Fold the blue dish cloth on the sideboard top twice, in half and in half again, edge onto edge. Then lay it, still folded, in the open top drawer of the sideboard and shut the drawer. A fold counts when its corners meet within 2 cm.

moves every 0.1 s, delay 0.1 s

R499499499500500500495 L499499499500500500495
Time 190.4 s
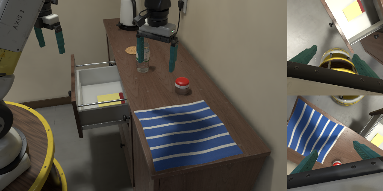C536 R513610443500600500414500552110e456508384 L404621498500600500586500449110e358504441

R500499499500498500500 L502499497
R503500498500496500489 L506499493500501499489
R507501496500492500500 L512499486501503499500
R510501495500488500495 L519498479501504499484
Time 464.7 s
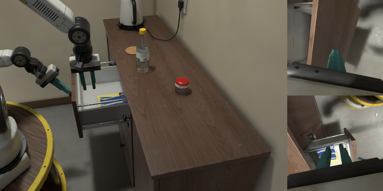C536 R446650467497599517403501477026e391522425 L408686510559579514423561482000e286624469

R500499499 L508500501
L508499501
L508499501
L509499501
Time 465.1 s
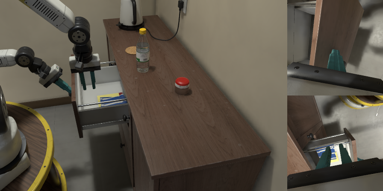C536 R445650467497599517403501477026e391522425 L411686511559580514423561482000e288624471

L512499502
L516499503
R500500499 L519499503
L526499505e522506511
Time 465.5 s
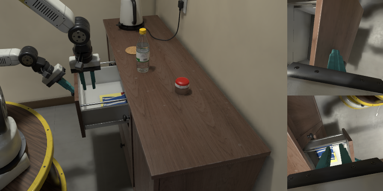C536 R445650467497599517403501477026e391522426 L416686512559580514422560482000e293624475

L533499506e529507513
L541499508e536506517
L546500509e542495521
L550500510e546487523
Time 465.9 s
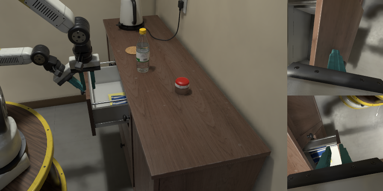C536 R445650467497599517403501477026e391522426 L431686516559580514422560481000e307624482

L551500510
L551500510
L549500510e549502510
L546500508e545503506
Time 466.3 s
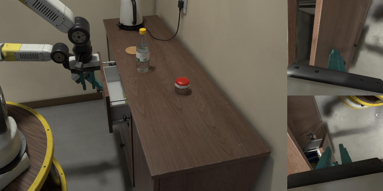C536 R445650467497599517403501477026e391522425 L452686521559580514422560482000e328621489

L541500507e541502504
L533500505e534501502
L525500503e526501500
L517500501
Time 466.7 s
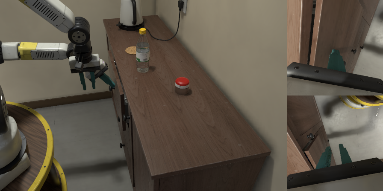C536 R445650467497599517403501477026e391522425 L465686524559580514422560482000e341621490

L512500500
hold
hold
hold
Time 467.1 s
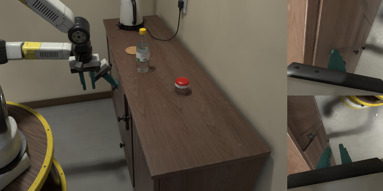C536 R445650467497599517403501477026e391522425 L467686525559580514423561482000e343620490

L506500498
L508500499
L510501499
L510501499
L509501499
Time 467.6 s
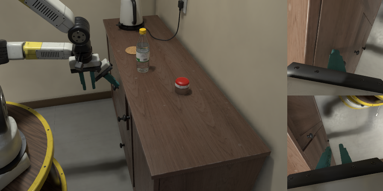C536 R445650467497599517403501477026e391522425 L469686525559579515423561482000e346620490

L509501499
L509501499
L509501499
L509501499
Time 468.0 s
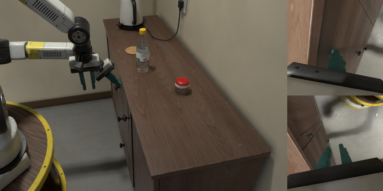C536 R445650467497599517403501477026e391522425 L471686526559579515423561482000e348620490

L511501499
L500500499500500500500
L500500498
hold
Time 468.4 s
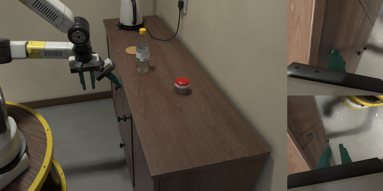C536 R446651467497599517403501477026e391522426 L471686526558580515422560481000e348619490

L502499498500501499500
hold
hold
L498498496500501499513
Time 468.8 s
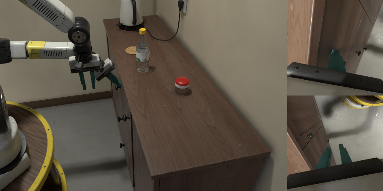C536 R445650467497599517403501477026e391522425 L471686526559580514422560481000e348619490

L493495495500501499527
L484490495
L477486494500500500532e476497501
L472484493e471496500
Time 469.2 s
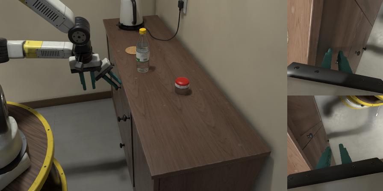C536 R445650467497599517403501477026e391522425 L466684524559579514423561482037e340618491

L470482491e469493500
L471483492e471492499
L475486493e476493499
L483490495e484495499
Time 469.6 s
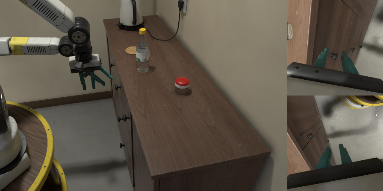C536 R445650467497599517403501477026e391522425 L454676521559579514423561482040e327615490

L490493497e491497499
L495497498
hold
L500499498
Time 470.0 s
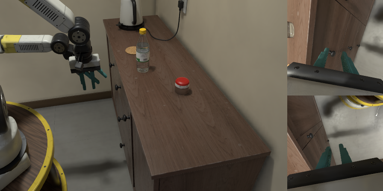C536 R445650467497599517403501477026e391522425 L449674520559579514423561482040e324614490

hold
hold
hold
hold
